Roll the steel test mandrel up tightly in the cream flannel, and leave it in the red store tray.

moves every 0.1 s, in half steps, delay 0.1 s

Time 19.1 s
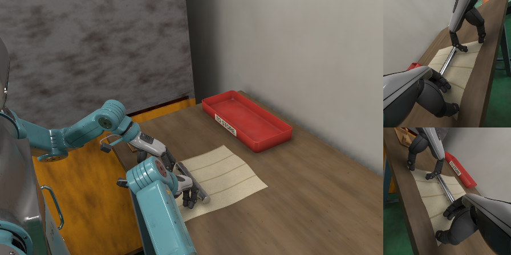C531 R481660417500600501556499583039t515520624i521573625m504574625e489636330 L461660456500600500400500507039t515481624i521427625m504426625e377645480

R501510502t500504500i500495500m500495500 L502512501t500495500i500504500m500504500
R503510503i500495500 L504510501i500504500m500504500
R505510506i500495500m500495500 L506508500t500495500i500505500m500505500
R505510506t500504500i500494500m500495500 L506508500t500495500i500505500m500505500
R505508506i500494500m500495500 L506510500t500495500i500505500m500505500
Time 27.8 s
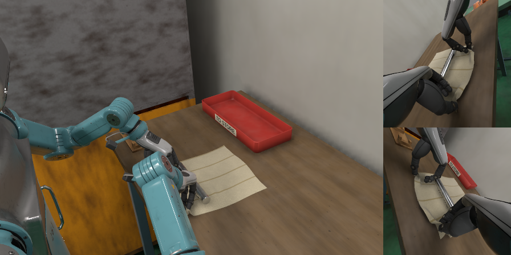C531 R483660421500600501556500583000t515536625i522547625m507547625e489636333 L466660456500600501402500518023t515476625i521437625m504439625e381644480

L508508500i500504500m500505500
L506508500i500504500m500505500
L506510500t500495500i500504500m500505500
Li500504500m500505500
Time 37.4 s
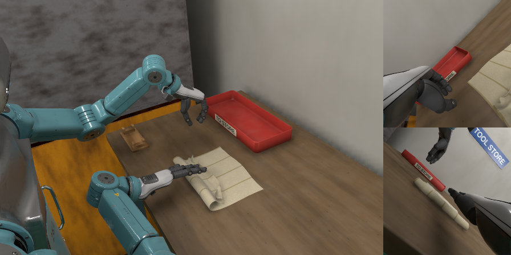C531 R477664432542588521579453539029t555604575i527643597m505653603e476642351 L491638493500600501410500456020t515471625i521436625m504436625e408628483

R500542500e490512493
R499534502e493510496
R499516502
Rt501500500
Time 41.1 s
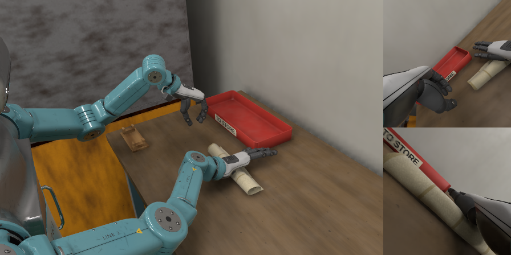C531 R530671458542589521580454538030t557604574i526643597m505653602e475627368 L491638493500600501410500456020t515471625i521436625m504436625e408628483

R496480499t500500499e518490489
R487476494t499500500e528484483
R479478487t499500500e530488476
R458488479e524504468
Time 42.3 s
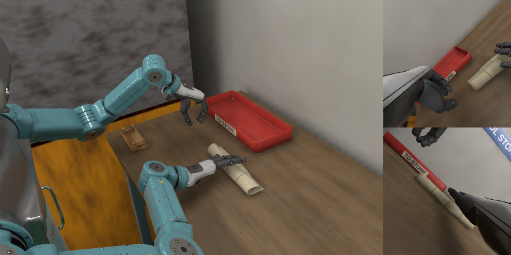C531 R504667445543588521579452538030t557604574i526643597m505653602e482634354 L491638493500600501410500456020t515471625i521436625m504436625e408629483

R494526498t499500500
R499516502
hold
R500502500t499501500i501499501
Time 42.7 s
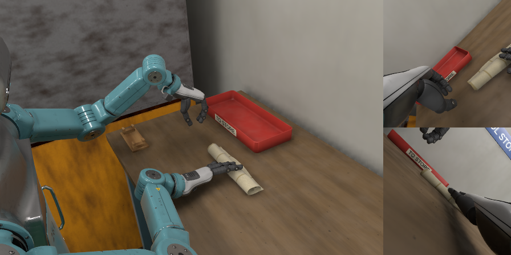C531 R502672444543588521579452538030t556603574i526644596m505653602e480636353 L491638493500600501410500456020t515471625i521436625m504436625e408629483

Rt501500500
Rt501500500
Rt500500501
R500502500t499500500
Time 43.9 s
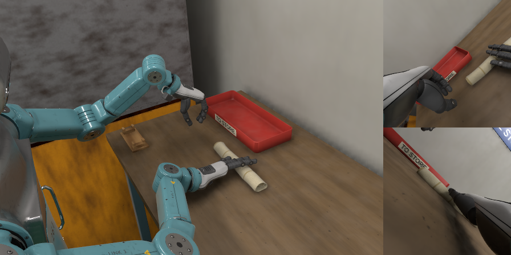C531 R515672450543588521579452538030t555604574i527643597m504653602e480633357 L491638493500600501410500456020t515471625i521436625m504436625e408629483

R544500522i500500499
R526502512i500501497
R511502505t500499502
hold
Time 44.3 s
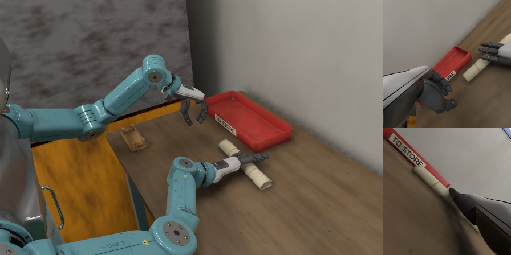C531 R523672454543588521579452538028t555605573i527641600m504653602e479630362 L491638493500600501410500456020t515471625i521436625m504436625e408629483

hold
Ri500503497
hold
Rt501499502i500503496
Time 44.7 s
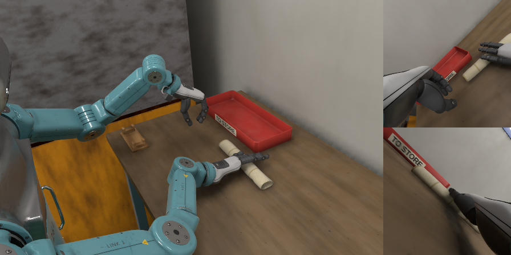C531 R523672454543588521579452538028t555604573i527642599m504653602e479630362 L491638493500600501410500456020t515471625i521436625m504436625e408629483

Ri500502497
Rt501498502i500500499
hold
Rt501498502i500499501
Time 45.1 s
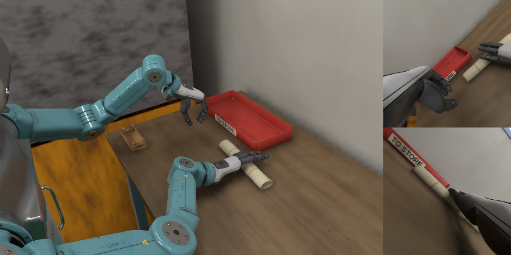C531 R523672454543588521579452538029t555604574i527644596m504653602e479630362 L491638493500600501410500456020t515471625i521436625m504436625e408629483

hold
Lt500501500i500499500m500499500
R501494498499498502500e509488497 L502500499t500507500i500493500m500493500
R499480498499498504500e521476494 L506502495498502499500t500512500i500488500m500488500
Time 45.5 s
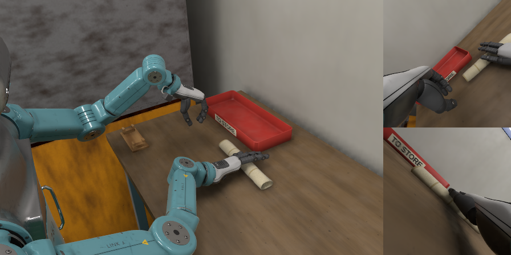C531 R523672454543588522579452538030t555604574i527643597m504653602e479630362 L491638493500600501410500456021t515471625i521435625m504435625e408629483

R502464499499498510500e529464494 L514506490494502498500t500516500i500484500m500484500
R504456499499496516500t500501500e534458491 L524510484493502496500t500513500i500487500m500487500
R510452495499496523500t500501499e536456486 L536512478491502495500
R512454487500494527500e534464479 L545516474489502495500
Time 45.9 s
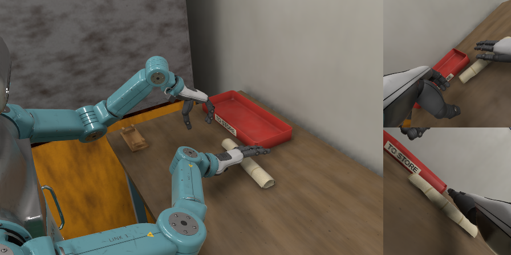C531 R523664454535591522582459540030t556603576i527643597m504653602e484623360 L495640491502600497410500457055t515488625i521418625m504418625e410629482

R520456483499494531500t499501499 L550516471487502494500
R527458481499492531500 L551514470485502493500
R531460482501492532500 L552516468485504493500
R532462485500494534500 L552518468486504492500
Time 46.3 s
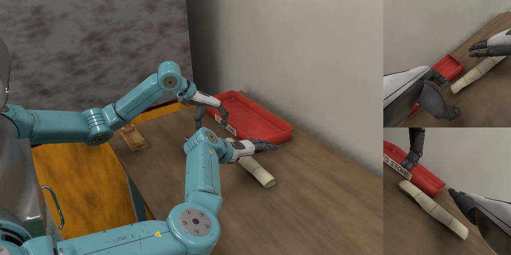C531 R527656450513597523587478545029t556604574i527643597m504653602e490616356 L506643484505599487409499458058t515490625i521417625m504416625e416629477

R532462485500494534500 L551520470488502492500
R530462484501494532500 L550518471487502494500
R522472488501494523500 L538512478491502495500
hold
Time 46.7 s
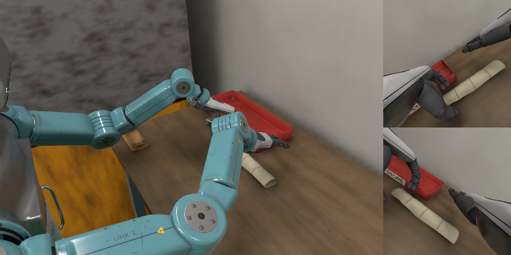C531 R532648447489597523587498548029t555604574i527643597m504653602e493610354 L516647477509597477408499461058t515490625i521417625m504416625e423629472

L502500499
hold
hold
hold
hold
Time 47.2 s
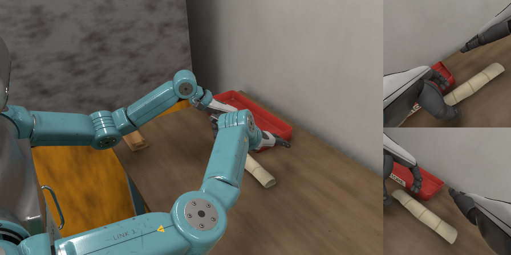C531 R533647447487596523587500549029t555604574i527643597m504653602e494609355 L518647477510597477408500461058t515490625i521417625m504416625e424628471

Rt506496502i499498503m500499501
Rt521476515i497488512m500491508
Rt519446533i496476520m500478516
Rt492421545i496469522m500466519
Rt447411535i497477514m500469514
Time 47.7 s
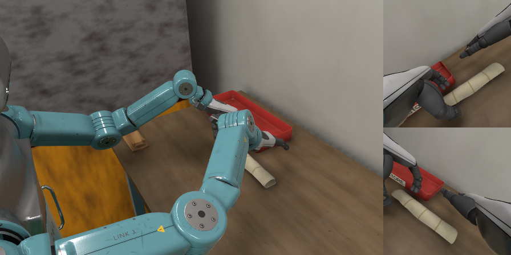C531 R533647447487596523587500549041t575581590i524631609m504643611e494609355 L518647477510597477408500461058t515490625i521417625m504416625e424628471

Rt443436517i498485507m500479507
Rt464465501m500487502
Rt488485497
Rt493499499i500500501m500496500 Lt500497500i500501500m500501500
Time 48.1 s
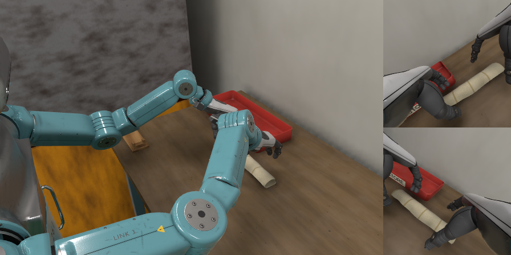C531 R533647447487596523587500549096t522494625i521603625m504610625e494609355 L518647477510597477408500461058t515490625i521417625m504416625e424628471

R504504501501502496500t494508500i500496500m500493500 L506506502501502496500t500495500i500505500m500505500
R510512503502504492500t496514500i500490500m500488500 L513514506502502492500
R511520503504504493500t499513500i500488500m500487500 L514520508502502492500t500495500i500502500m500501500
R510524503504502493500t500512500i500489500m500487500 L514522508504502493500t500500499m500501500
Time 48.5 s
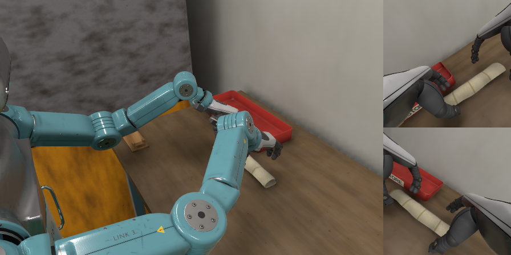C531 R534648447490597524588498548085t515498624i521597626m504600625e493609355 L519648477512597477408503462050t515486625i521420625m504420625e424629470

R508530502502502494500t500507500i500490500m500488500 L511528505504502495500t500496499i500504500m500502500
R504536501t500505500i500496500m500495500 L507536504t500501500i500501500m500501500
R502536501501500498500i500497500m500495500 L503536503501500498500
R500532500t500505500m500499500 L499530502
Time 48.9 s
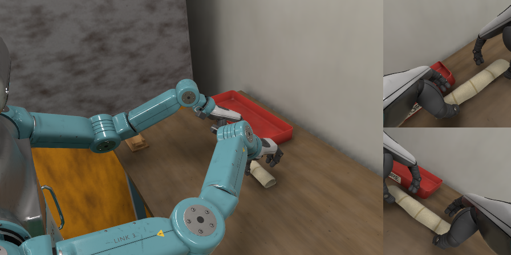C531 R535654448493596526588494547060t515510624i521584626m504585625e492613355 L521654479515597479407507463046t515483624i521423625m504422625e423631469

R500520500t500499500i501500500 L500520500
Rt500503500i500498500m500499500
R500502500t500499500i500499500m500498500
R500502500
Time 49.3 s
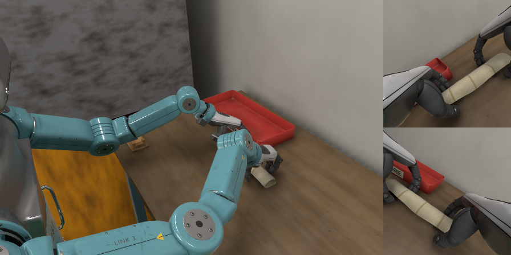C531 R535659448494596526588493547057t515512624i521583626m504584625e492615355 L521659479516596479407507463048t515485624i521422625m504422625e422633469

hold
Rt500504500i500496500m500497500 Lt500496500i500504500m500504500
Rt500505500i500495500m500495500 Lt500495500i500505500m500505500
Ri500495500m500495500 Li500505500
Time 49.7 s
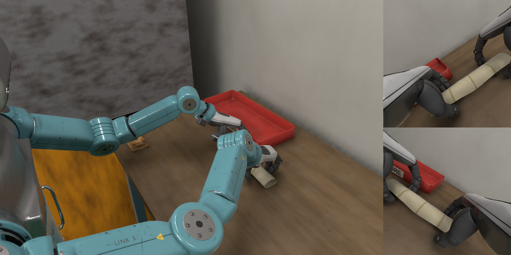C531 R535659448494596526588493547052t515514624i521580626m504581625e492615355 L521659479516596479407507463044t515483624i521424625m504424625e422633469

Rt500504500i500495500m500495500 Lt500496500i500505500m500505500
Rt500504500i500494500m500495500 Lt500496500i500505500m500505500
Ri500494500m500495500 Lt500496500i500505500m500505500
Rt500504500i500494500m500495500 Lt500496500i500505500m500505500
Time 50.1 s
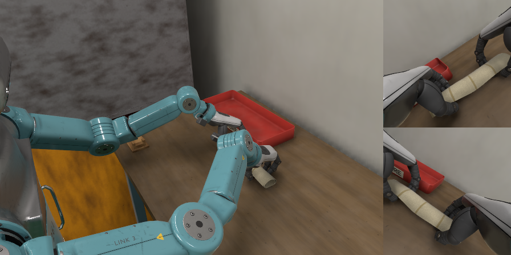C531 R535659448494596526588493547040t515519624i521573626m504574625e492615355 L521658479516596479407507463033t515478624i521430625m504430625e422633468

Rt500504500i500494500m500495500 Lt500496500i500505500m500505500
Rt500504500i500494500m500495500 Lt500495500i500506500m500505500
Rt500504500i500493499m500495500 L498500499t500495500i500506500m500505500
Rt500504500i500493499m500495500 Lt500494500i500507500m500505500
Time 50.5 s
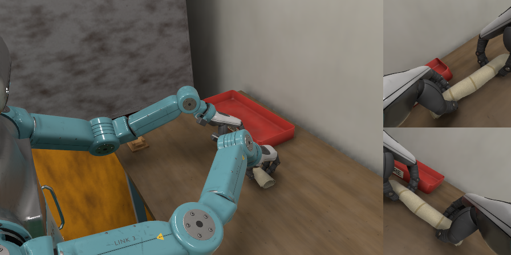C531 R536659448494596526588493547030t516523624i521568626m504568625e492615355 L522658479516596479407508463026t515475625i521434626m504434626e422633469

Rt499504500i500493499m500495500 Lt500498499i500508499m500506499
Rt499505500i500499500m500495500 Lt500497499i500503499m500507499
Rt500502500m500495500 Lt501487497i500509497m500504498
Rm500494500 Lt502475494i499515495m500506497
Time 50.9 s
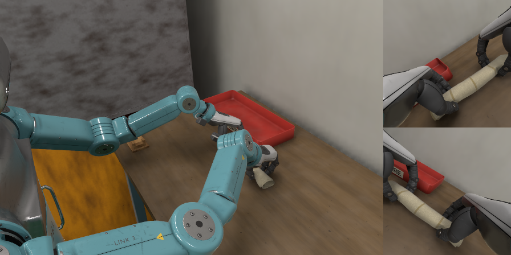C531 R535659448494596526588493547026t515523625i521565626m504564626e492615355 L521658479516596479407508463026t515478625i521437626m504438626e422633469

Rt500504499i500497499m500498499 Lt503466489i499521492m500509495
Rt501516496i499490497m500494497 Lt503465488i499522492m500510496
Rt502527492i499484495m500491495
Rt503533489i499480493m500488495
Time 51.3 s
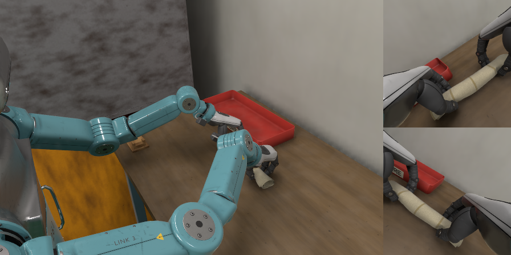C531 R535659448494596526588493547025t515524625i521565625m504563626e492615355 L521658479516596479407507463024t515476625i521436626m504437626e422633469

hold
R500500500 Li499523491
R500490500 L502488501t503466488
R502474501i499479493e507482498 L500474500
